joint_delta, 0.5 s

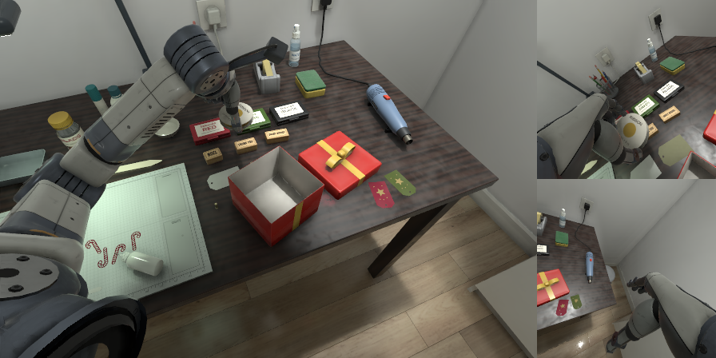R joints 113 41 -69 85 -102 100 -139, 500 -181 381, 0 0 -100, 100 0 0, 96, tips 15 -12 123, 21 106 124, 4 106 125, -13 107 122, -28 104 102. L joints 39 48 -24 118 29 -102 67, 485 271 150, 15 -8 -99, -81 -58 -8, 44, tips 15 -6 124, 15 -85 125, 6 -45 63, -10 -43 56, -22 -42 51. Torso joints 479. Camera 108 30 512, 55 24 -80, 40 -91 0

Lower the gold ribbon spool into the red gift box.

R501500500499500500500500 L511466421683538425561485t501484500i501515499m500500500r500500500l500500500
